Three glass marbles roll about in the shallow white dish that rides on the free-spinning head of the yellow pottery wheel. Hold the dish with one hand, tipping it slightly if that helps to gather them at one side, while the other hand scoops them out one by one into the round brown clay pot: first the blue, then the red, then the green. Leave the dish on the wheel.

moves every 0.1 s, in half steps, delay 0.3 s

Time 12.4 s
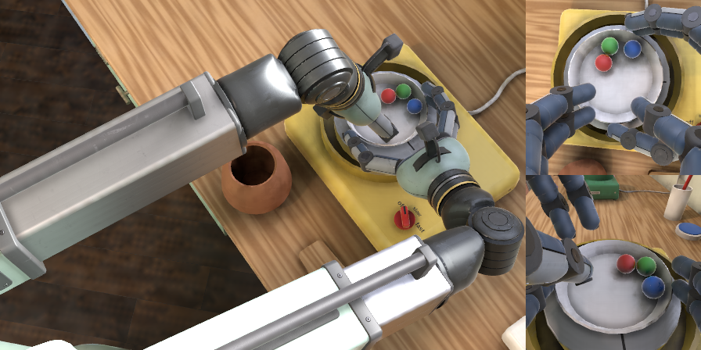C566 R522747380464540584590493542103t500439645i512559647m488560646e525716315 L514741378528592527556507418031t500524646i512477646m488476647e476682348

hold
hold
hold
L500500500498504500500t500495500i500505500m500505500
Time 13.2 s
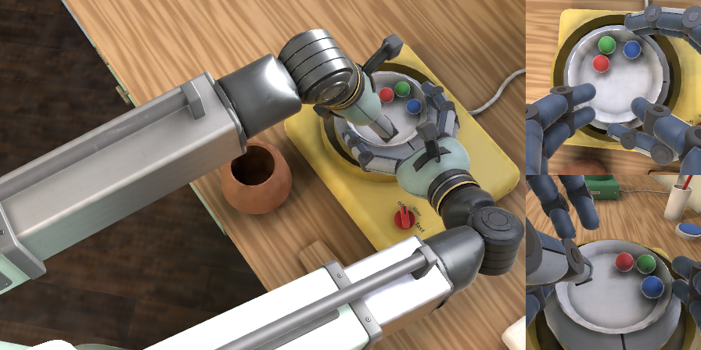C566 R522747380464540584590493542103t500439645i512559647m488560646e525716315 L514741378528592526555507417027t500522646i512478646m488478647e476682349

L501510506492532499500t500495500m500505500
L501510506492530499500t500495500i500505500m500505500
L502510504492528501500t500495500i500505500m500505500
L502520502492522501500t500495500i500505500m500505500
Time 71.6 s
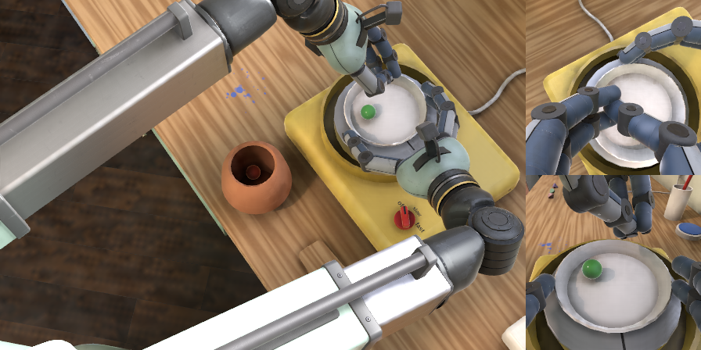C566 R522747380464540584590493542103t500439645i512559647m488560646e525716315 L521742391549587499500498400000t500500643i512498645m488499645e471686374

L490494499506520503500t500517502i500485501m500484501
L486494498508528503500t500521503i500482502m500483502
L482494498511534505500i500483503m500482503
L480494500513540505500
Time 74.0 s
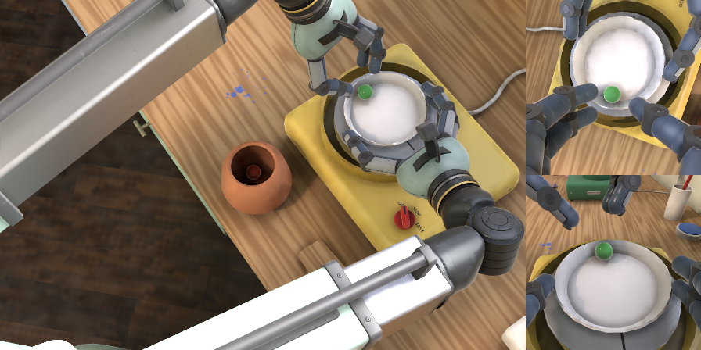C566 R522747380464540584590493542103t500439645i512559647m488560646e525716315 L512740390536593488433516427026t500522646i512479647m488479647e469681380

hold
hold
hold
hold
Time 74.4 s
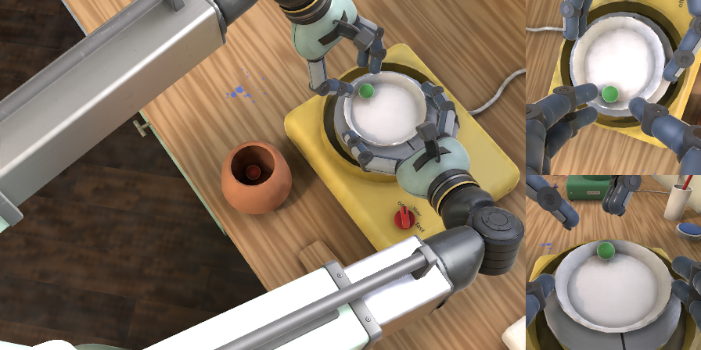C566 R522747380464540584590493542103t500439645i512559647m488560646e525716315 L512740390536593488433516427026t500522646i512479647m488479647e469681380

hold
hold
hold
hold
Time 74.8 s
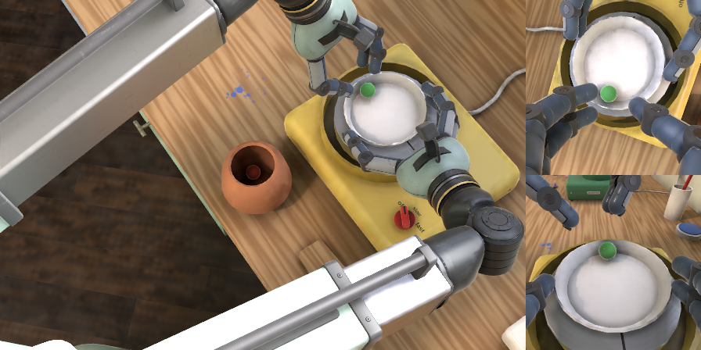C566 R522747380464540584590493542103t500439645i512559647m488560646e525716315 L512740390536593488433516427026t500522646i512479647m488479647e469681380

hold
hold
hold
hold
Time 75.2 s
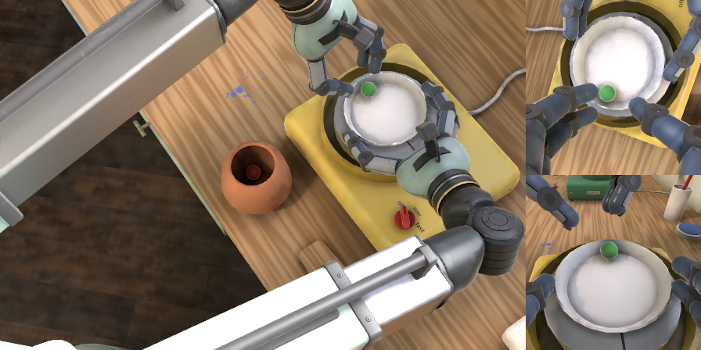C566 R522747380464540584590493542103t500439645i512559647m488560646e525716315 L512740390536593488433516427026t500522646i512479647m488479647e469681380

hold
hold
hold
hold
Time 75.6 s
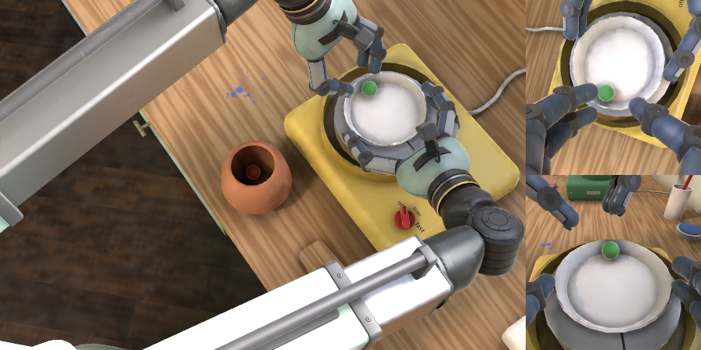C566 R522747380464540584590493542103t500439645i512559647m488560646e525716315 L512740390536593488433516427026t500522646i512479647m488479647e469681380

hold
hold
hold
hold
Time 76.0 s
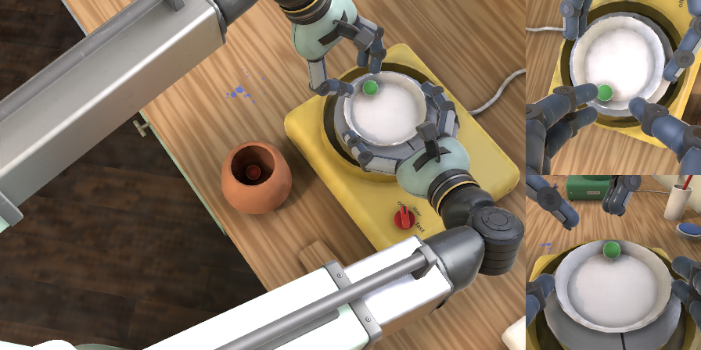C566 R522747380464540584590493542103t500439645i512559647m488560646e525716315 L512740390536593488433516427026t500522646i512479647m488479647e469681380

hold
hold
hold
hold
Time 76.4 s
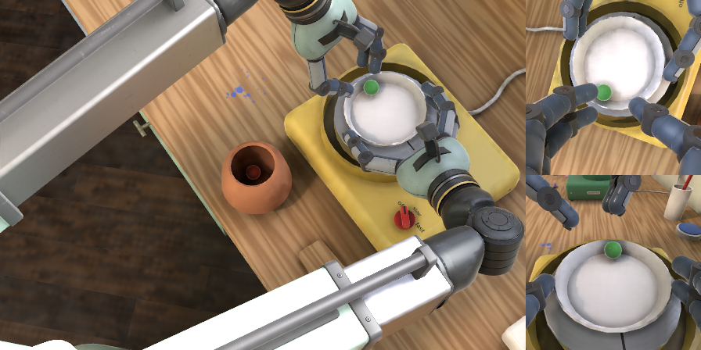C566 R522747380464540584590493542103t500439645i512559647m488560646e525716315 L512740390536593488433516427026t500522646i512479647m488479647e469681380

hold
hold
hold
hold
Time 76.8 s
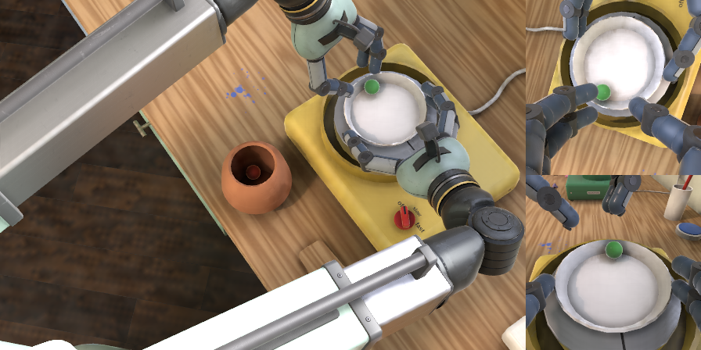C566 R522747380464540584590493542103t500439645i512559647m488560646e525716315 L512740390536593488433516427026t500522646i512479647m488479647e469681380

hold
hold
hold
hold
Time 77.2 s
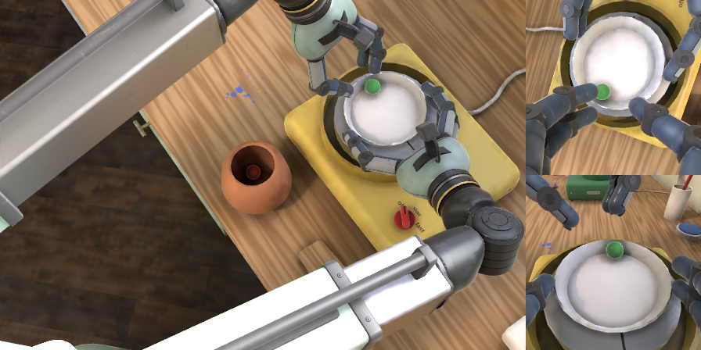C566 R522747380464540584590493542103t500439645i512559647m488560646e525716315 L512740390536593488433516427026t500522646i512479647m488479647e469681380

hold
hold
hold
hold
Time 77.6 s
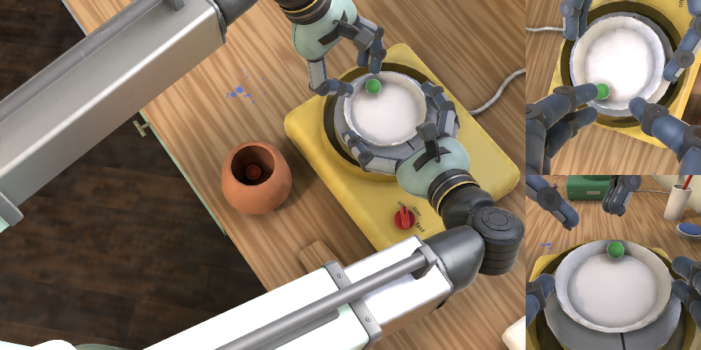C566 R522747380464540584590493542103t500439645i512559647m488560646e525716315 L512740390536593488433516427026t500522646i512479647m488479647e469681380

hold
hold
hold
hold
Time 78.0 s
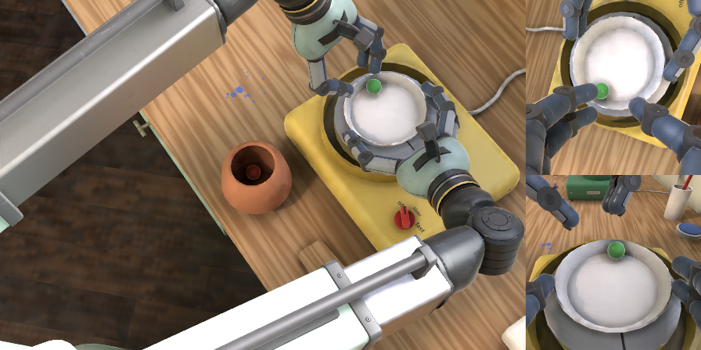C566 R522747380464540584590493542103t500439645i512559647m488560646e525716315 L512740390536593488433516427026t500522646i512479647m488479647e469681380

L500498498498494500500t500495500i500505500m500505500
L502500496496488498500
L505500491494480499500t500495500i500506500m500505500
L507500491492474497500t500495500i500506500m500506500
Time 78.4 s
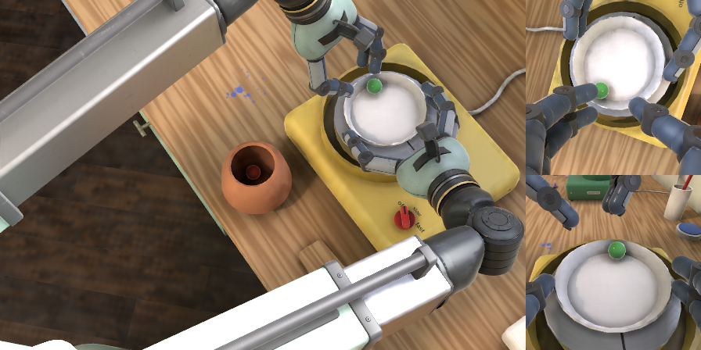C566 R522747380464540584590493542103t500439645i512559647m488560646e525716315 L512740390536593488434516427025t500522646i512479647m488479647e469681380

L509498489490468497500t500495500i500506500m500505500
L509498489488464497500t500495500i500506500m500506500
L509498489488462497500t500495500i500506500m500506500
L509500489488462497500t500495500i500506500m500506500
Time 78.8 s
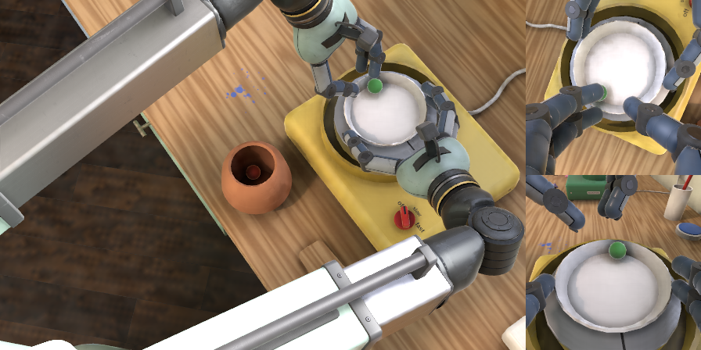C566 R522747380464540584590493542103t500439645i512559647m488560646e525716315 L513740389538592489444513418012t500515646i512486647m488486647e469682378

L511500489487462495500t500495500i500506500m500506500
L511500489487462495500t500495500m500505500
L511500489487462495500t500496498i500504498m500504498
L513500488488462497500t500488494i500510495m500510495
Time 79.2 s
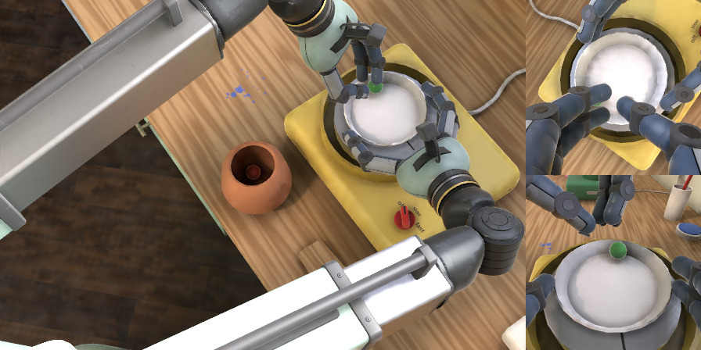C566 R522747380464540584590493542103t500439645i512559647m488560646e525716315 L514740387541591491461508408001t500510646i512492647m488491647e469683375

L512500486488462497500t500479488i500518491m500517491
L510498487488462497500t500474484i500521489m500521489
L510498487490462497500i500520489
L511498489490462497500
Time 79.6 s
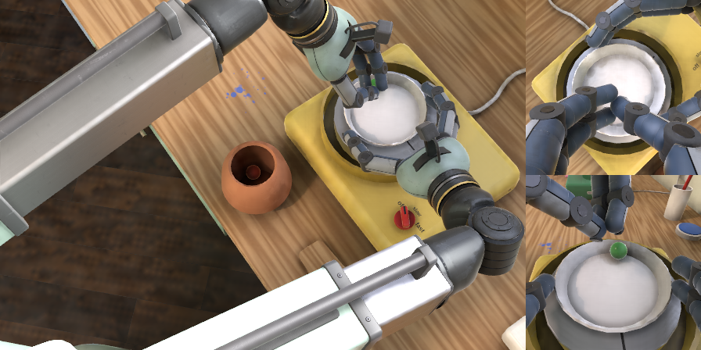C566 R522747380464540584590493542103t500439645i512559647m488560646e525716315 L517741385545589494485501401000t500504643i512498645m488498645e469683371

L511498489488462497500
L511498489487462495500t500479486i500518490m500517490
L511498489487462495500t500480487i500517491
L511500489488462497500m500517491
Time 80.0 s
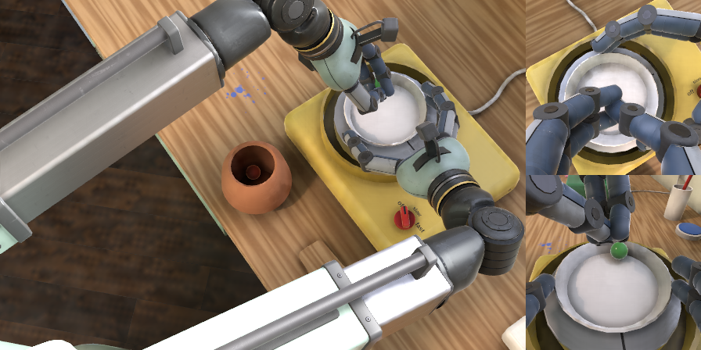C566 R522747380464540584590493542103t500439645i512559647m488560646e525716315 L519741383547588499507495400000t500501643i512499645m488499645e469684367

L511500489488462497500m500516491
L511500489488462497500t500482488i500516491
L509502489487462495500t500483489i500515492m500515492
L509502489489462495500t500482489
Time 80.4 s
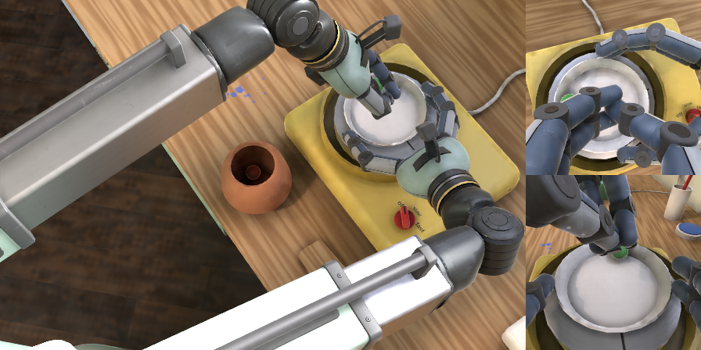C566 R522747380464540584590493542103t500439645i512559647m488560646e525716315 L521741381549587502526488404000t500501643i512499645m488499645e471684363

L509502489488462497500i500515491
L510500487488462497500i500515492
L511500489488464497500t500483489i500514492m500514492
L511506489490468497500
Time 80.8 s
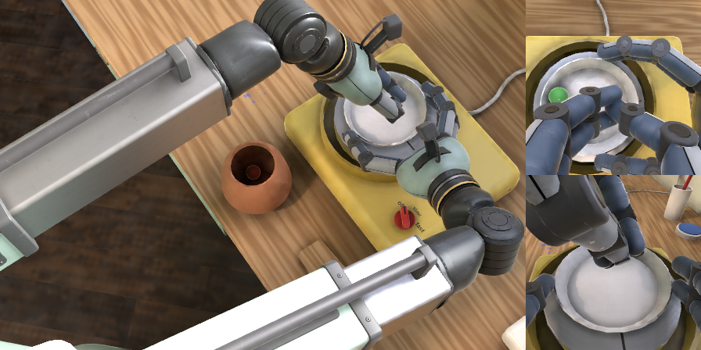C566 R522747380464540584590493542103t500439645i512559647m488560646e525716315 L522741379549587507546481413000t500501643i512499645m488499645e472685359

L507520493494478499500m500515492
L505532495t500482489i500515492
L502538498498494498500
L498534498t500483489
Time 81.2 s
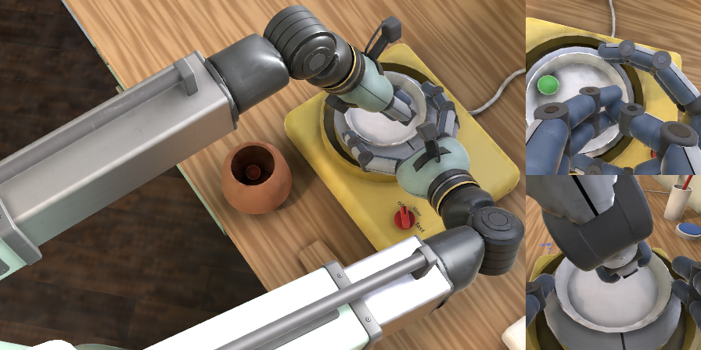C566 R522747380464540584590493542103t500439645i512559647m488560646e525716315 L525743377549587511563474427000t500501643i512499645m488499645e474686356

L496530498i500514492m500514492
L498524500500500500500
Li500515492m500515492
L498506500t500482489
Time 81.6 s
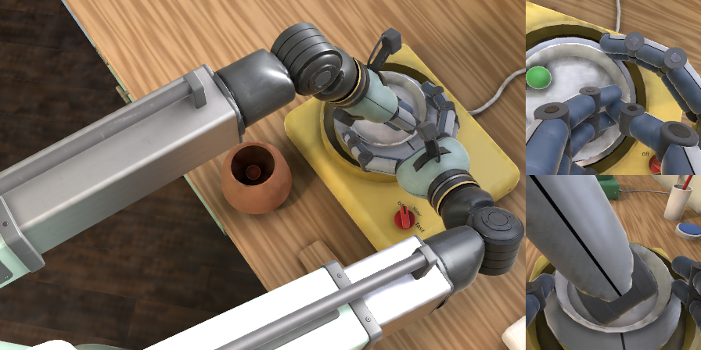C566 R522747380464540584590493542103t500439645i512559647m488560646e525716315 L525749376549587512565473428000t500501643i512499645m488499645e474691355

L498502500
Lt500483489i500514492m500514492
Lt500483490
hold
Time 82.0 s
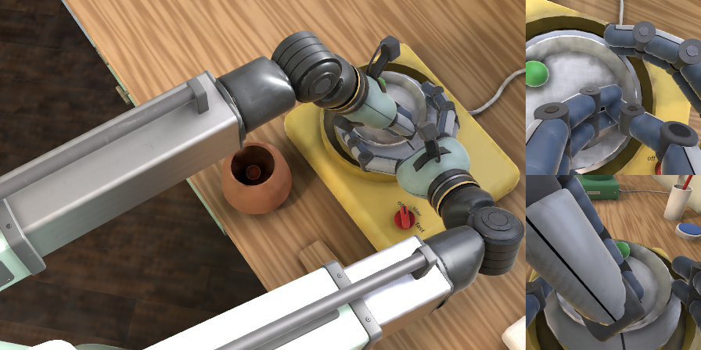C566 R522747380464540584590493542103t500439645i512559647m488560646e525716315 L525751376549587512565474428000t500501643i512499645m488499645e474693355

Lt500483489m500515492
Lt500483490m500514493
hold
hold
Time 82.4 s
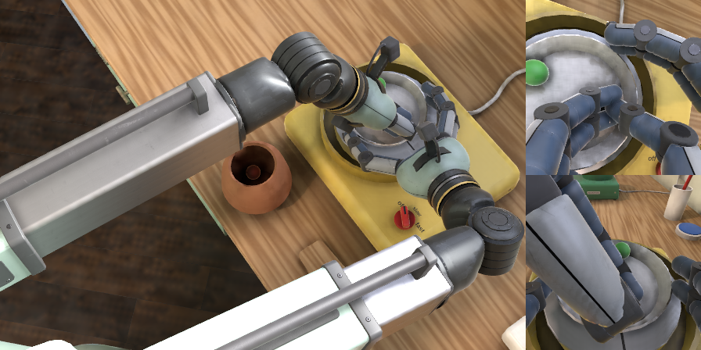C566 R522747380464540584590493542103t500439645i512559647m488560646e525716315 L525751376549587512565474428000t500502643i512499645m488499645e474693355

Lt500484491i500513493m500513493
Lt500485491i500512493
Lm500512493
Lt500485491
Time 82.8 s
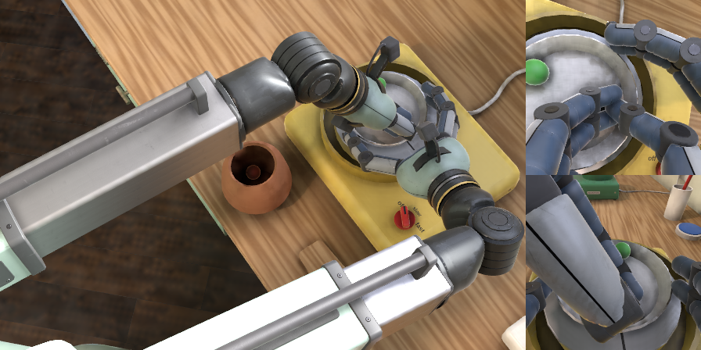C566 R522747380464540584590493542103t500439645i512559647m488560646e525716315 L525751376549587512565474428000t500502643i512499645m488499645e474693355

Lt500484490i500513493m500513493
Lt500483489i500514492m500514492
hold
Lt500482489i500515492m500515492
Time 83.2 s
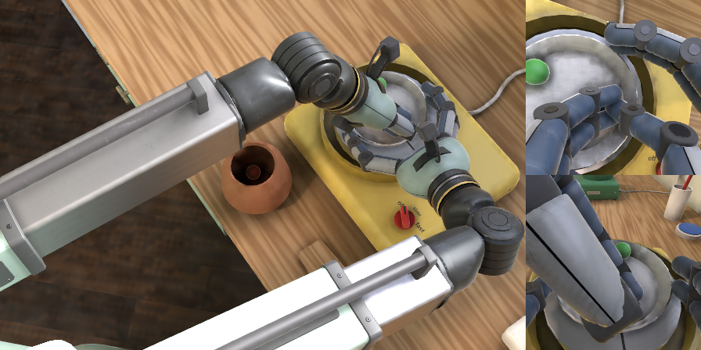C566 R522747380464540584590493542103t500439645i512559647m488560646e525716315 L525751376549587512565474428000t500502643i512499645m488499645e474693355

Lt500481488i500516491m500516491
hold
Lt500482489i500515492m500515492
hold
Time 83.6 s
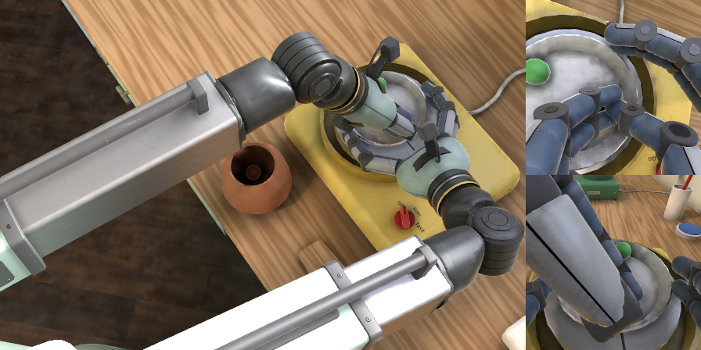C566 R522747380464540584590493542103t500439645i512559647m488560646e525716315 L525751376549587512565474428000t500501643i512499645m488499645e474693355

hold
hold
hold
hold
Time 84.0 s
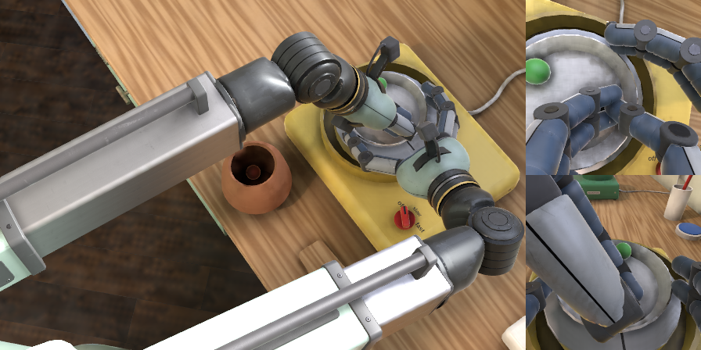C566 R522747380464540584590493542103t500439645i512559647m488560646e525716315 L525751376549587512565474428000t500501643i512499645m488499645e474693355

hold
hold
hold
hold
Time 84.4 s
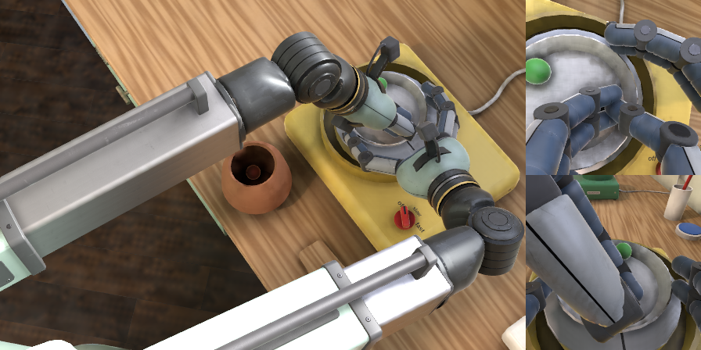C566 R522747380464540584590493542103t500439645i512559647m488560646e525716315 L525751376549587512565474428000t500501643i512499645m488499645e474693355

hold
hold
hold
hold
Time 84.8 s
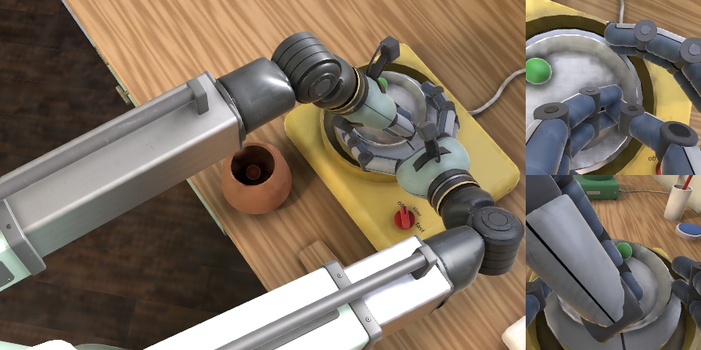C566 R522747380464540584590493542103t500439645i512559647m488560646e525716315 L525751376549587512565474428000t500501643i512499645m488499645e474693355

hold
hold
hold
hold
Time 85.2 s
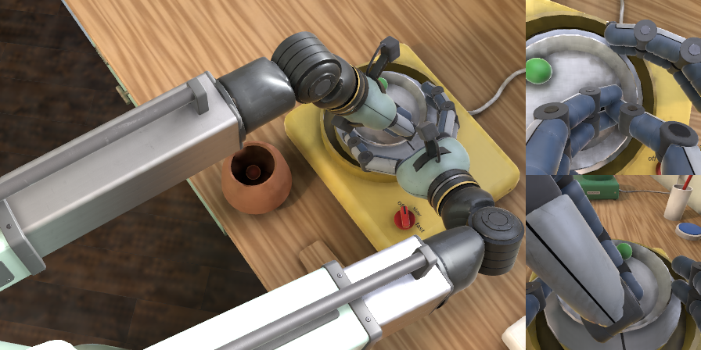C566 R522747380464540584590493542103t500439645i512559647m488560646e525716315 L525751376549587512565474428000t500501643i512499645m488499645e474693355

hold
hold
hold
hold
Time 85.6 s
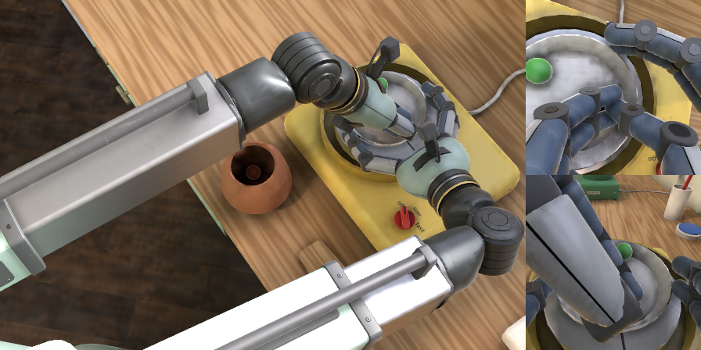C566 R522747380464540584590493542103t500439645i512559647m488560646e525716315 L525751376549587512565474428000t500501643i512499645m488499645e474693355

hold
hold
hold
hold
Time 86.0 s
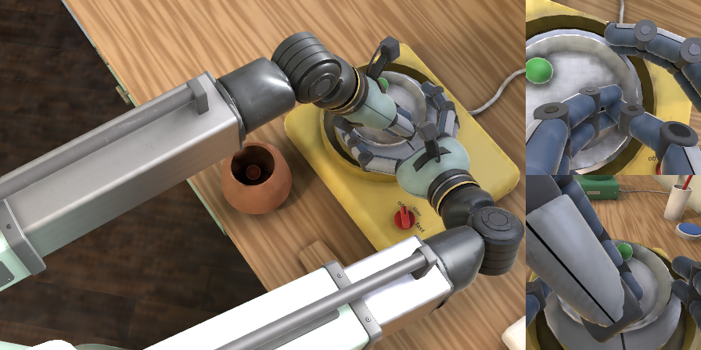C566 R522747380464540584590493542103t500439645i512559647m488560646e525716315 L525751376549587512565474428000t500501643i512499645m488499645e474693355

hold
hold
hold
hold
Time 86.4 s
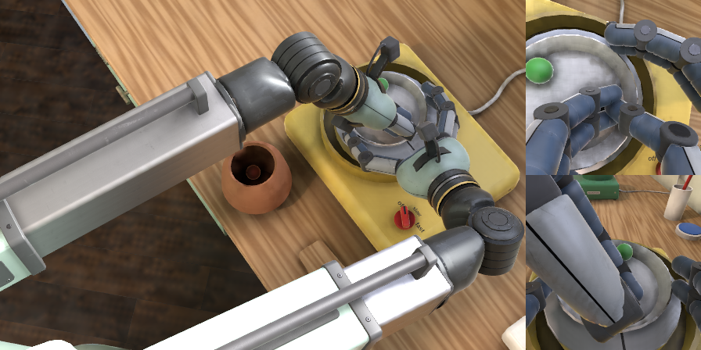C566 R522747380464540584590493542103t500439645i512559647m488560646e525716315 L525751376549587512565474428000t500501643i512499645m488499645e474693355

hold
hold
hold
hold
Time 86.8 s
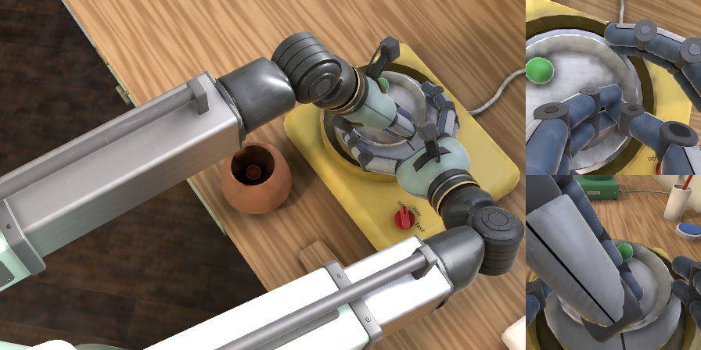C566 R522747380464540584590493542103t500439645i512559647m488560646e525716315 L525751376549587512565474428000t500501643i512499645m488499645e474693355

hold
hold
hold
hold
